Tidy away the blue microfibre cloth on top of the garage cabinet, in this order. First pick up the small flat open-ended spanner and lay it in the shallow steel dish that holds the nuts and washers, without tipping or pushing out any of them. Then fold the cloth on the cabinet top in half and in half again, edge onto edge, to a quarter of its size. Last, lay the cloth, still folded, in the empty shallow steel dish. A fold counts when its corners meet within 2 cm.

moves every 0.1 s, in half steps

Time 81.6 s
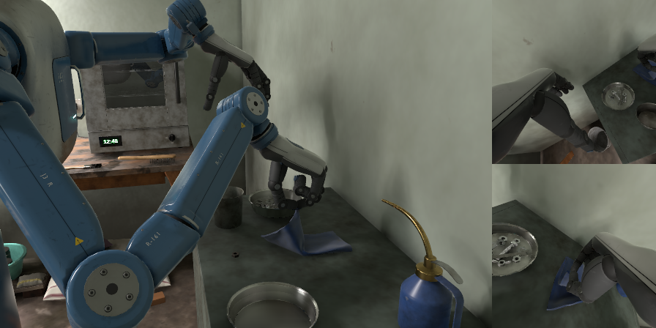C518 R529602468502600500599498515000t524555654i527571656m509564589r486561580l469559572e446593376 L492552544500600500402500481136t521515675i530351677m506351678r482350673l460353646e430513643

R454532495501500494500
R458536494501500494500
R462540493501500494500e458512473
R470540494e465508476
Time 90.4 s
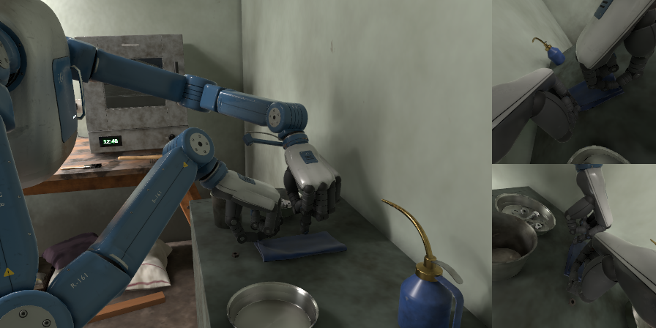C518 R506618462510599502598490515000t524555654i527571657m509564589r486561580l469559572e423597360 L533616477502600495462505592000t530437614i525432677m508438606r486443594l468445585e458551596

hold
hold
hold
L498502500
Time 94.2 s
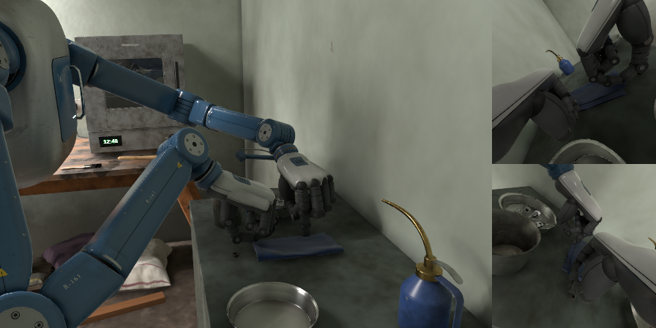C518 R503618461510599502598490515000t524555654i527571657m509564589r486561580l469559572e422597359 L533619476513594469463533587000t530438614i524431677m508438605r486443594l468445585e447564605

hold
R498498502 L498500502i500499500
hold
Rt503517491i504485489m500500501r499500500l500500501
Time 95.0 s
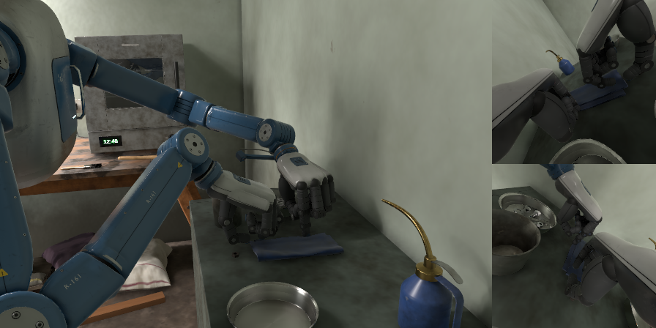C518 R503618462510599502598490515011t524543655i525588656m509562598r486559589l469557579e422597359 L533619476513594469463533587000t530438614i524431677m508438605r486443594l468445585e447564605

Rt500492500i499511501m500500503r500500503l500499502
Ri499504500m499500507l500500502
Rr500500503l500500502
Rr500499502l500500502
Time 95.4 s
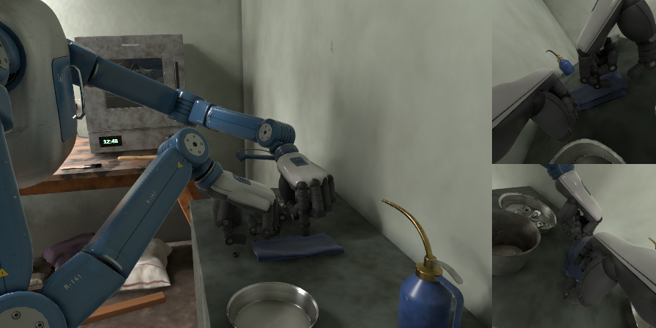C518 R503618461510599502598490515019t524538655i524595657m509562604r486558592l469557581e422597359 L533619476513594469463533587000t530438614i524432677m508438605r486443594l468445585e447564605

Rm500500501l500500502
R496490501r500499501l501500502 L497490505
R494478499 L495472507
R496464499l501499501 L494450513504500501500
R500458500 L492436522511500504500
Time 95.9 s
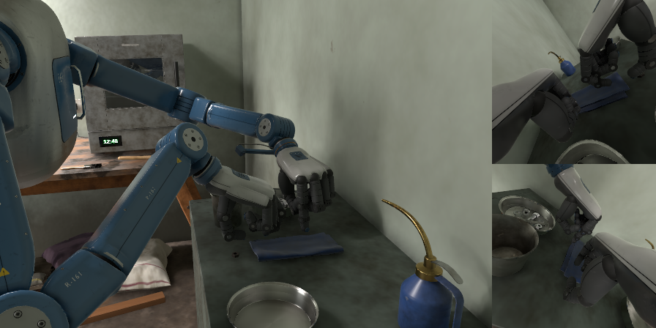C518 R503616461511599502598489515019t524538655i524595657m509562605r486557594l470557583e423596359 L533615477513594470463533587000t530438614i525433676m508438605r486443594l468445585e447562607

R514456499498500502500l500499501 L490428534516500507500
R535460499499500506500 L485424550520502508500
R559472501498500513500 L481428571520502508500e509428535
R578488503496500519500 L475440590516500507500
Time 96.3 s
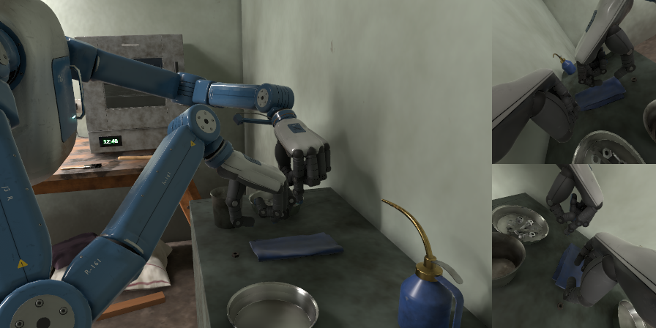C518 R510607461506600501599494515019t524538655i524595657m509562605r486557594l469555584e432594363 L530599488508598483462519591000t530438614i525433676m508438605r486443594l468445585e449548613

R591498507496500523500 L470454606514500508500
R595504506496500523500 L467464614511502506500
R593504504496500521500 L467466612509502506500e460466565
R589506505496500521500 L466470608509500506500
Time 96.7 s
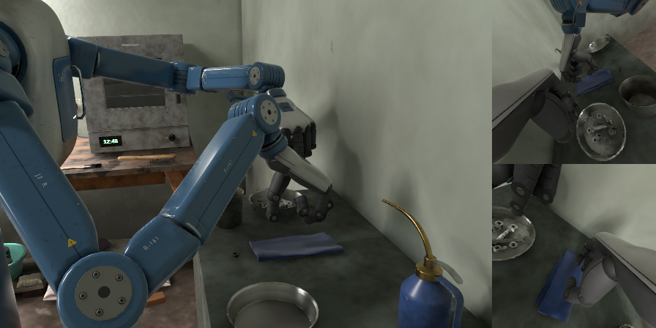C518 R529608462487599498598513515019t524538655i524595657m509562605r486557594l469555584e448591375 L523591511505599490462511592000t530438614i525433676m508438605r486443594l468445585e441540628

R580508505497500517500 L471472591509500506500
R568510505500500508500 L479480569
R552512504500502502500 L486486541505502505500
R539514503500502498500
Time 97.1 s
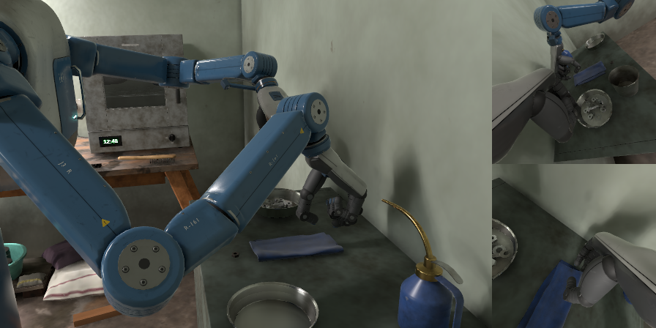C518 R542610463477597497596524516019t524538655i524595657m509562605r486557594l469555584e458587384 L519587526503600494461507592000t530438614i525433676m508438605r486443594l468445585e433536637

R525512503
hold
L498498500500500500500
hold
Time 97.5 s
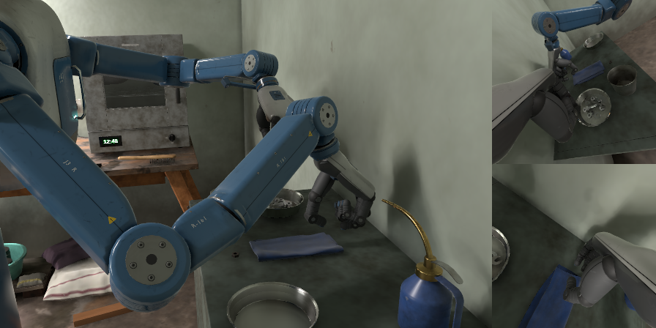C518 R547612464477597496596523515019t524538655i524595657m509562605r486557594l469555584e459587386 L518587527502600495462505592000t530438614i525433676m508438605r486443594l468445585e433536637

L496498501
hold
hold
R500498498 L498500498
hold
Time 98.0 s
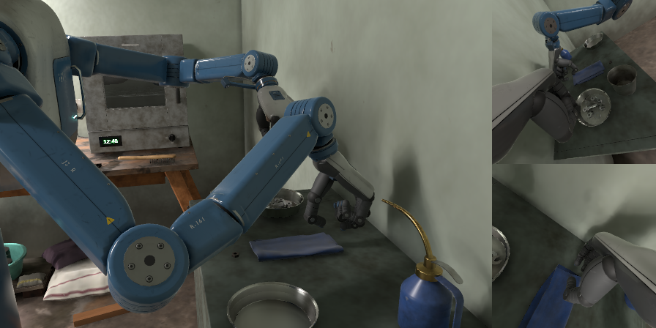C518 R547612463478597497596523515019t524538655i524595657m509562605r486557594l469555584e459587385 L518587527502600495462505592000t530438614i525433676m508438605r486443594l468445585e433536637

R498498498
hold
hold
R498514500500500490500
R500528500502500481500e474516481
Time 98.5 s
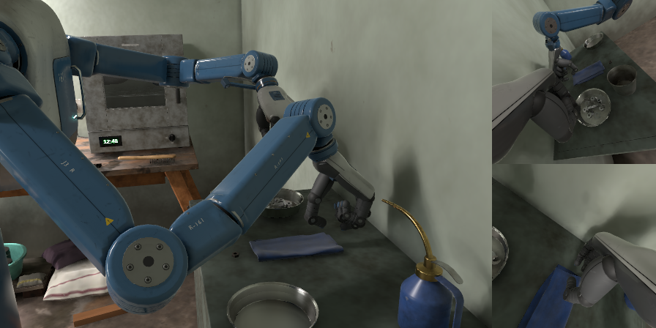C518 R547613463480598497597520515019t524538655i524595657m509562605r486557594l469555584e458588384 L518587527502600495462505592000t530438614i525433676m508438605r486443594l468445585e433536637

R498534498503500483500
R497528496504500487500 L498496498
R498528498
R498524500
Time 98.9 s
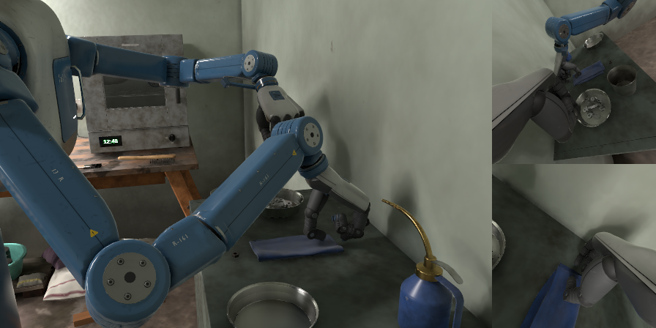C518 R548620463489599498598511515019t524538655i524595657m509562605r486557594l469555584e452591380 L518587526502600495462505592000t530438614i525433676m508438605r486443594l468445585e433536637

R498514500
hold
hold
R494500499t500501500i500498500
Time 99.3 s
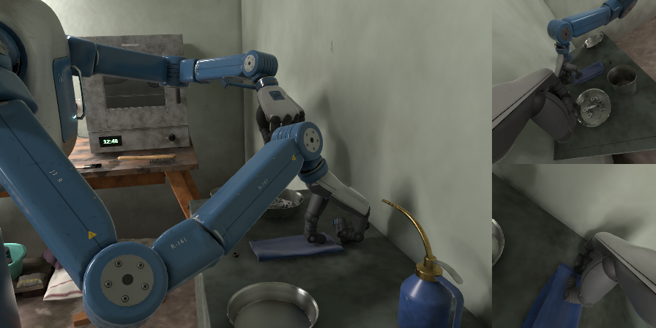C518 R548622463489599499598511515019t524538655i524595656m509562605r486557594l469555584e452592380 L518587527502600495462505592000t530438614i525433676m508438605r486443594l468445585e433536637

R492500500t500505500i500495500
R492502500
R492500500i500495500
R492500500i500495500
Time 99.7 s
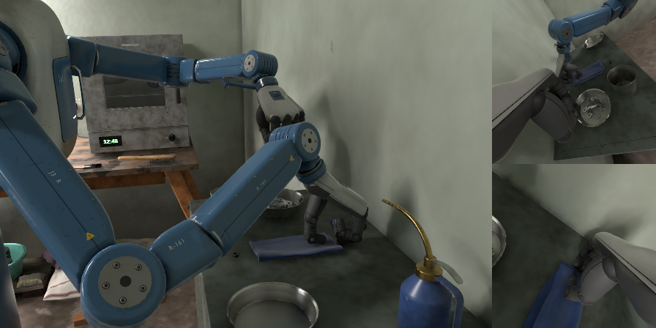C518 R547622463489599499598511515012t524543654i525590656m509561605r486557594l469555584e451592380 L518587526502600495462505592000t530438614i525433676m508438605r486443594l468445585e433536637

R492502500t500501500
R491502498t500502500i500495500
R489502498t500502501
R489502498t500503501i501495500
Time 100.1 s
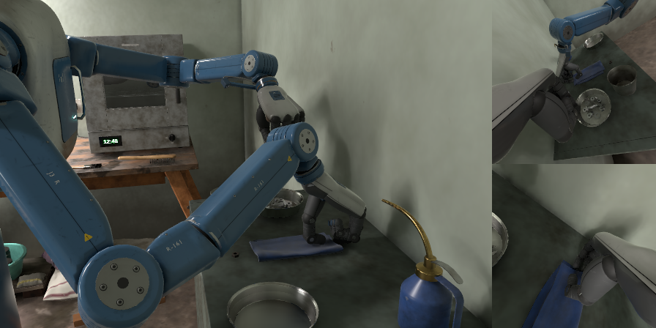C518 R546622463490599499598510515007t524546654i525586656m509561605r486557594l469555584e450592379 L518587527502600495462505592000t530438614i525433676m508438605r486443594l468445585e433536637

R490502500t500503501i501495500
Rt500502501i501495500
Rt500502501i500495500
Rt500502501i500495500
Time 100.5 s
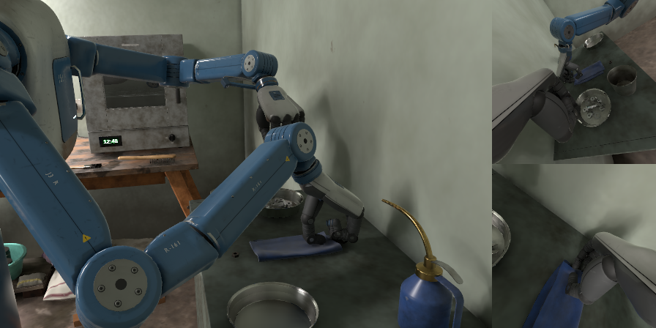C518 R545622463490599499598511515000t524550654i526580657m509561605r486557594l469555584e450592379 L518587526502600495462505592000t530438614i525433676m508438605r486443594l468445585e433536637

Rt500503501i500495500
Rt500504501i500495500
Rt500499500i501494499
Ri501494499
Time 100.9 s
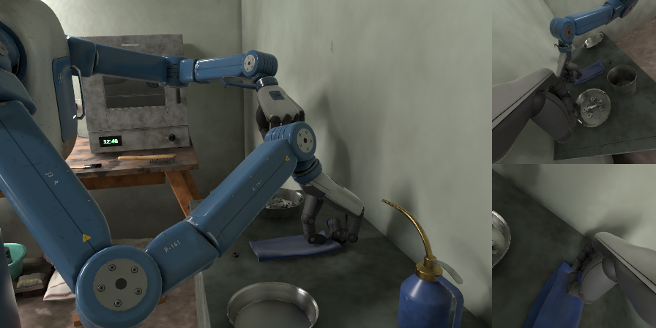C518 R545622463489599499598511515000t524552655i526577658m509561605r486557594l469555584e450592379 L518587526502600495462505592000t530438614i525433676m508438605r486443594l468445585e433536637

Ri501494498
Rt501504499i501496497r500500499l501500500
R496500499t501513495i502490493m500500497r500501496l501501497
R489484498499500496500t502520492i503484489m500500495r500500496l501501496
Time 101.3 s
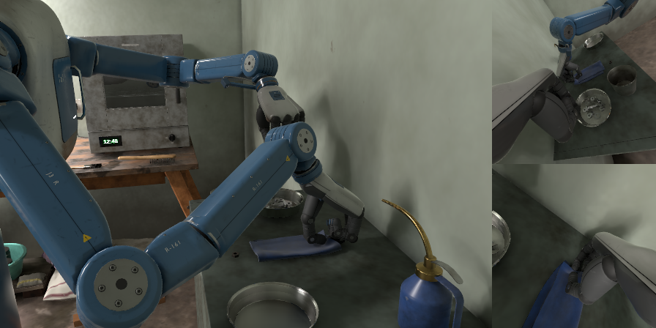C518 R545622463490599499598511515000t525552654i527574656m509562603r486557592l470556582e450592379 L518587526502600495462505592000t530438614i525433676m508438605r486443594l468445585e433536637

R485468499500500492500t503520491i504482488r500500496
R481454498500500490500m500500495r500500496l501501497
R477450496500500492500t502519490m500500496r500500496l501501497
R475454497501500494500i504481488m500500496r500501496l501501497
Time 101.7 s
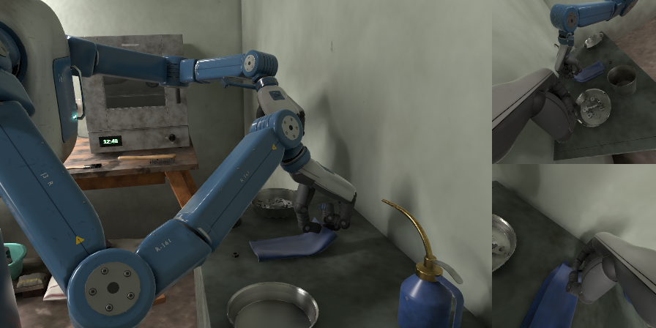C518 R542614462496600499599504515000t525553654i527574656m509562598r486557587l470557579e448592376 L518587526502600495462505592000t530438614i525433676m508438605r486443594l468445585e433536637

R477466498501500494500m500500496r500501496l500501497
R485480499m500500496r500501496l500501497
Rm500500496r500501496l500501497
Rm500501496l500501497
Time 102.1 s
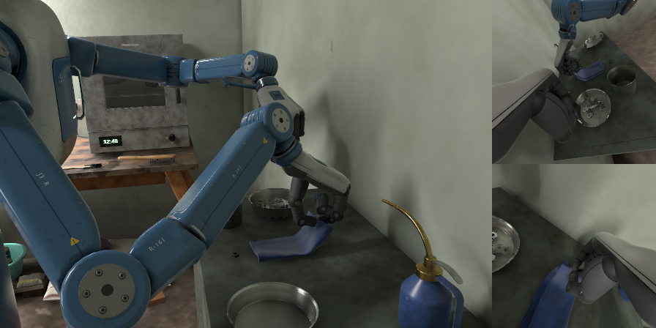C518 R539610462499600499599501515000t525553654i527574657m509562592r486558582l470559574e447591374 L518587526502600495462505592000t530438614i525433676m508438605r486443594l468445585e433536637

Rr499501498
Rm500502498r499502498
hold
Rr500502499
R498496502
hold
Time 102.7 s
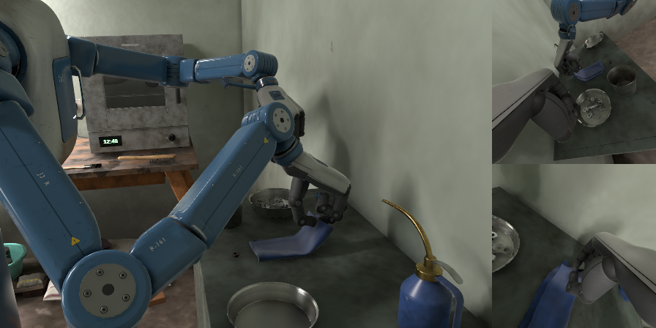C518 R539610462499600499599501515000t525553654i527574657m509564589r486561580l469559572e447591374 L518587526502600495462505592000t530438614i525433676m508438605r486443594l468445585e433536637

hold
hold
R477484498501500496500
R458470494502500491500
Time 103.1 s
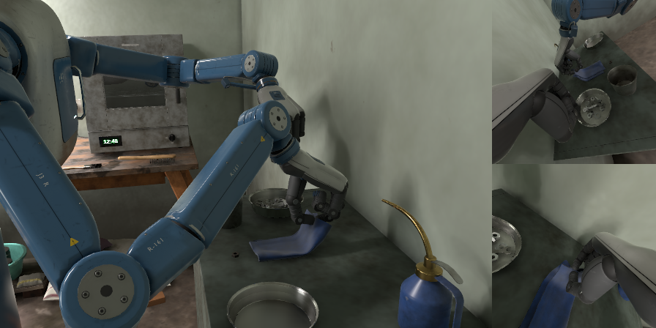C518 R538609462500600500599501515000t525553654i527574657m509564589r486561580l469559572e447591373 L518587526502600495462505592000t530438614i525433676m508438605r486443594l468445585e433536637

R443466491502500487500
R437474490502500487500
R433486493502500489500e463500464
R435498492500500490500e458502463
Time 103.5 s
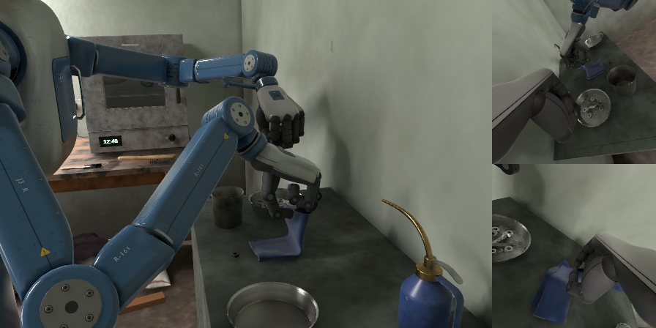C518 R524603460511599502598489515000t524553654i527574657m509564589r486561580l469559572e439592365 L518587526502600495462506592000t530438614i525433676m508438605r486443594l468445585e433536637

R435510490500498490500
R435522492502498489500
R444532493502500491500
R452542493501500494500
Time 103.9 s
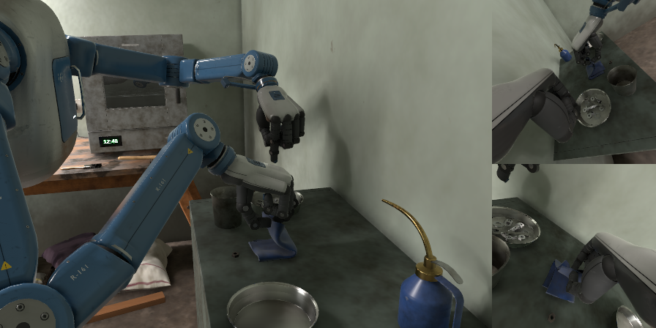C518 R514607458518598503597482515000t524553654i527574657m509564589r486561580l469559572e426593357 L518587526502600495462506592000t530438614i525433676m508438605r486443594l468445585e433536637

R466548494
R479546498
R490528500
hold
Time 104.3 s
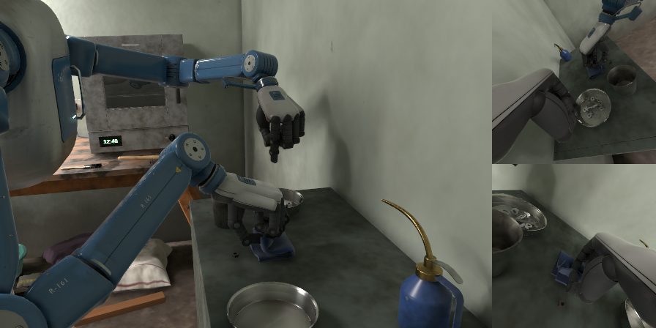C518 R509616457519598503597481515000t524553654i527574657m509564589r486561580l469559572e418595354 L518587526502600495462505592000t530438614i525433676m508438605r486443594l468445585e433536637

hold
R500482502
R502468502
R511462502499500504500
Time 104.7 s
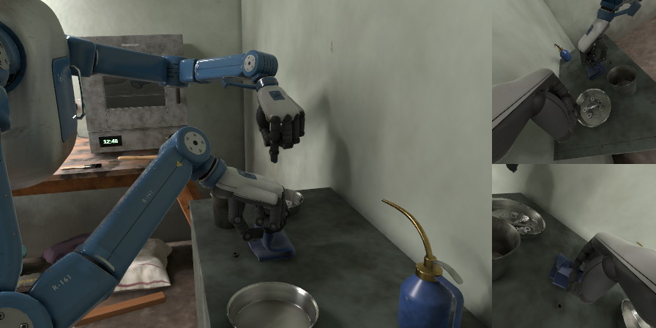C518 R510612457519598503597481515000t524553654i527574657m509564589r486561580l469559572e420595355 L518587526502600495462505592000t530438614i525433676m508438605r486443594l468445585e433536637

R519468502498500509500
R525478505498500509500
R527488505499500506500
R527496505
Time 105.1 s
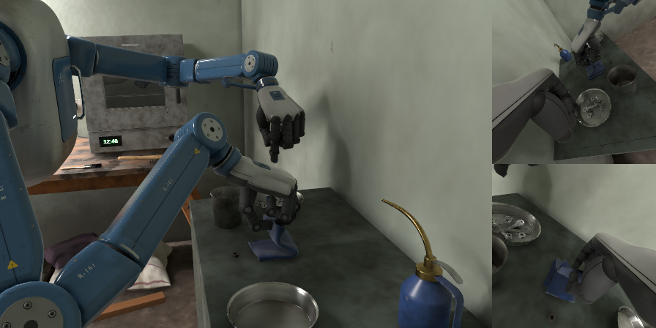C518 R515609458513599502598487515000t524553654i527574657m509564589r486561580l469559572e428594359 L518587526502600495462505592000t530438614i525433676m508438605r486443594l468445585e433536637

R523500504e518496509
R513500502
R504498499
hold
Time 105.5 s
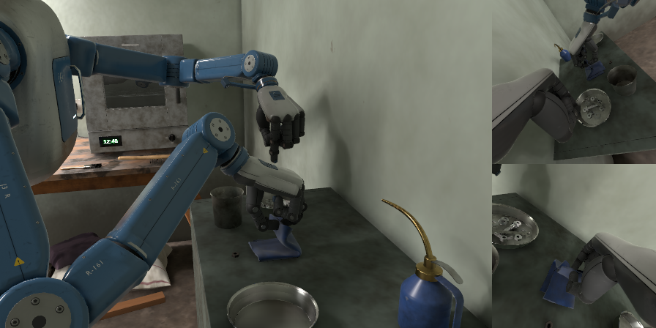C518 R518609458513599502598487515000t524553654i527574657m509564589r486561580l469559572e430593360 L518587526502600495462505592000t530438614i525433676m508438605r486443594l468445585e433536637

hold
R492504500501500496500
R485512499
R482516500501500496500
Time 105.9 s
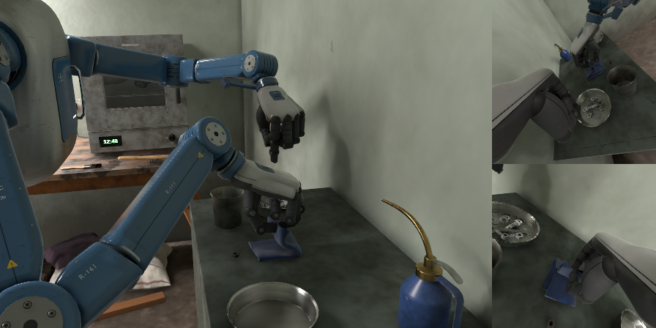C518 R517611458515599502598485515000t524553654i527574657m509564589r486561580l469559572e428594359 L518587526502600495462505592000t530438614i525433676m508438605r486443594l468445585e433536637

R482516500501500494500
R484516499
R485514499499500496500
R490508500
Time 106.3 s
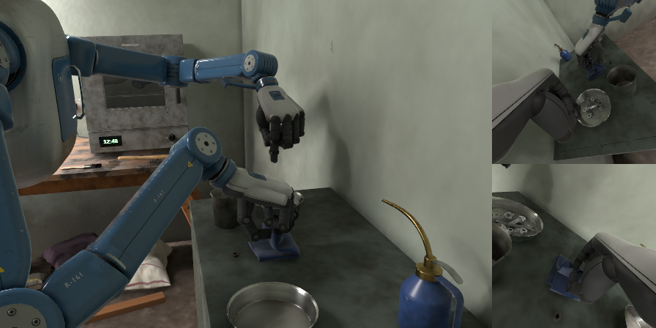C518 R514614458518598503597481515000t524553654i527574657m509564589r486561580l469559572e423595357 L518587526502600495462505592000t530438614i525433676m508438605r486443594l468445585e433536637

hold
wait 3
Rt502517492i503484489m500500501r499500500l500500501
Rt501506496i501497495m500500503r499500504l500500503
Rt500493500i498512499m500499508r500497510l501498506
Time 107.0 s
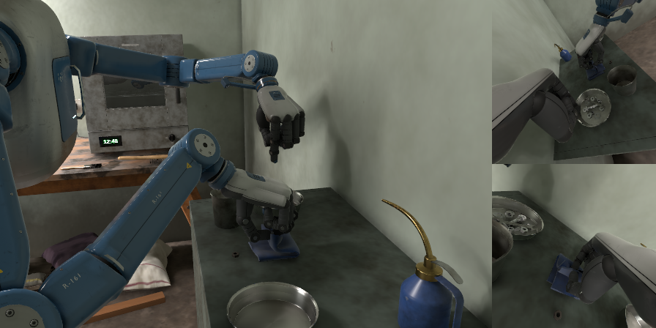C518 R514615458518598502597481515000t525554653i527576656m509564591r485560582l469559575e422595357 L518587526502600495462505592000t530438614i525433676m508438605r486443594l468445585e433536637

Rt500488501i497517500m500497512r501497511l501496509
Rt500486502i497517501m500499507l501497507
Rt500493501i499508500m500500503r500499504l501499505
Ri500501500m500500503r500500503
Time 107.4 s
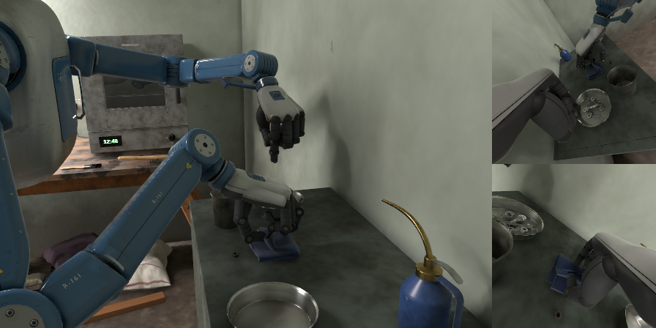C518 R514615458518598503597481515016t525540654i524593656m509562601r486557593l470556584e422595357 L518587526502600495462505592000t530438614i525433676m508438605r486443594l468445585e433536637

Rt500501500m500500505
R492494500r500500501l500500501
R481486498
R477474496
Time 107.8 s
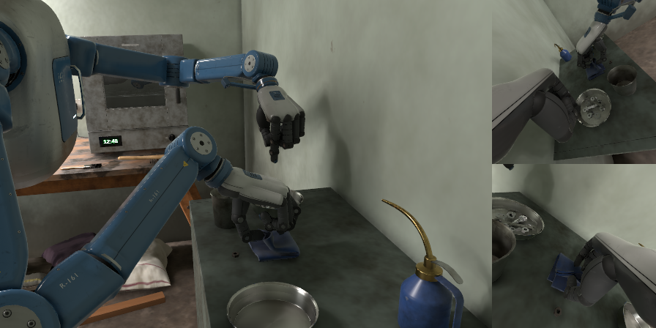C518 R511613457519598503597481515015t525541654i524592657m509562605r486557594l470556585e422595356 L518587526502600495462505592000t530438614i525433676m508438605r486443594l468445585e433536637

R479464496
R484454499500498500500
R490448502500494500500
R496456503498482502500
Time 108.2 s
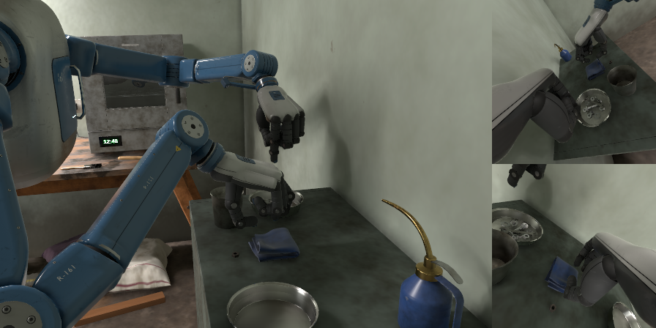C518 R509604457519598503596481519014t525541654i524592657m509562605r486557594l470556585e424592355 L518587526502600495462505592000t530438614i525433676m508438605r486443594l468445585e433536637

R500474500494464503500
R502486498495450505500
R502490498497444505500
R502490500497440505500
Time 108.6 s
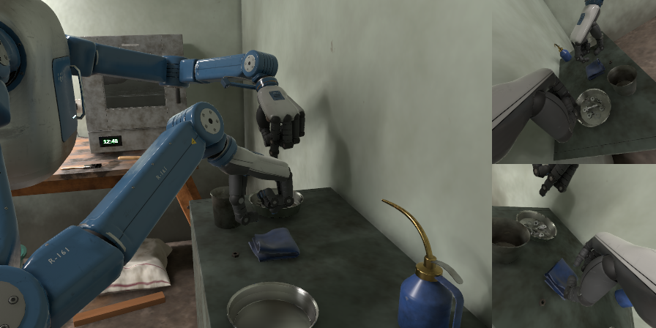C518 R509601457515599503586485548014t525541654i524592657m509562605r486557594l470556585e427580345 L518587526502600495462505592000t530438614i525433676m508438605r486443594l468445585e433536637

R502490500497440505500
R504490501497440505500
R506490501499440506500
R506490501499440506500
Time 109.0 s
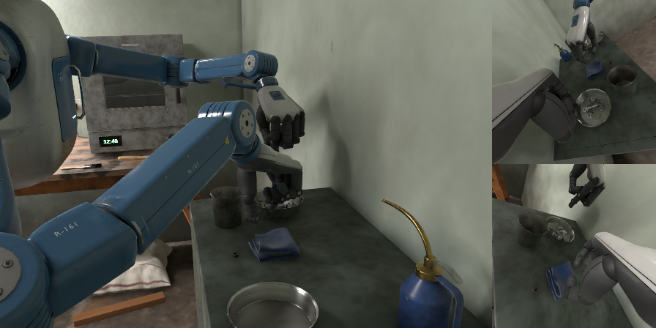C518 R510600457508600504553492585014t525541654i524592657m509562605r486557594l470556585e432568339 L518587526502600495462505592000t530438614i525433676m508438605r486443594l468445585e433536637

R505492503497440507500
R505494503497440505500
R505494503495440507500
R505492503495444507500
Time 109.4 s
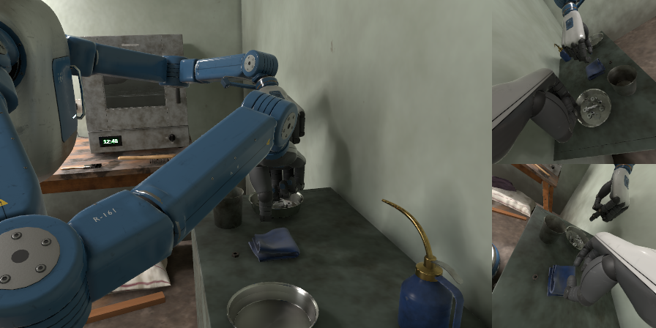C518 R511599458503600502511497599014t525541654i524592657m509562605r486557594l470556585e441565343 L518587526502600495462505592000t530438614i525433676m508438605r486443594l468445585e433536637

R503492506495450505500
R501494504497462505500
R500496502497474505500
R500498502498484502500
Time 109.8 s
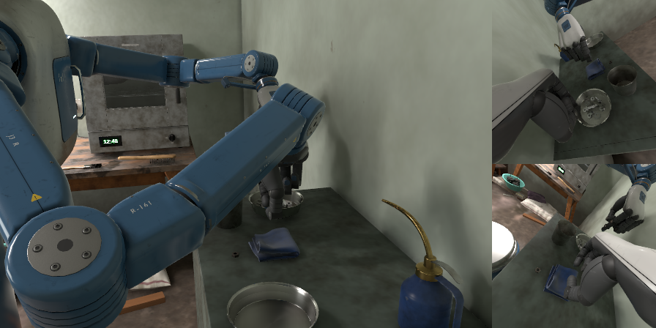C518 R512598458500600501486500599014t525541654i524592657m509562605r486557594l470556585e449566350 L518587526502600495462505592000t530438614i525433676m508438605r486443594l468445585e433536637

R498498502
hold
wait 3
R498500500
hold
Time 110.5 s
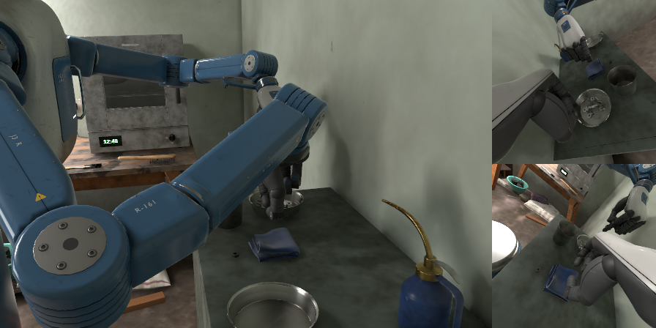C518 R512598458500600500484500599014t525541654i524592657m509562605r486557594l470556585e450566351 L518587526502600495462505592000t530438614i525433676m508438605r486443594l468445585e433536637

hold
hold
Rt500499502i500502503m500500501
Rt500491511i498513514m499498514r499500504l501499501
Rt500475521i498532521m497516546r499501534l502495518
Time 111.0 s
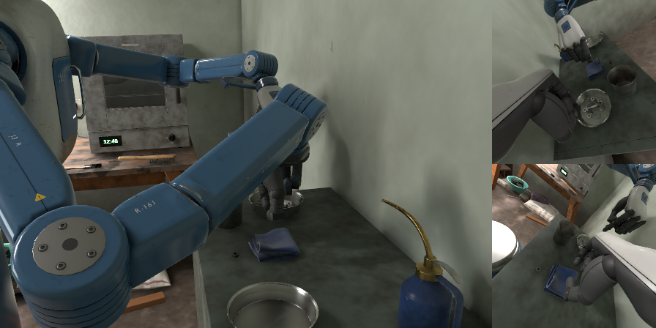C518 R512599458500600500485500599025t525535663i523602668m509560616r486556598l470555586e450566351 L518587526502600495462505592000t530438614i525433676m508438605r486443594l468445585e433536637

Rt500459519i504546515m497558565r496537570l498513553
Rt498459509i505534505m496576552r493578569l491556565
Rt497470500i506516500m499558522r498586537l487585540
Ri503507499m501528502l493568507
